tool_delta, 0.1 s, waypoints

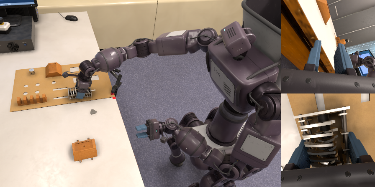R -280 927 946, -33 94 -10, -29 0 96, 69. L 68 931 685, -96 -1 -30, -14 -87 47, 29. Camera 1734, 6 69 72, 100 -8 0

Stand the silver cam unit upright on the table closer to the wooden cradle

R508496475500500501482 L500500500
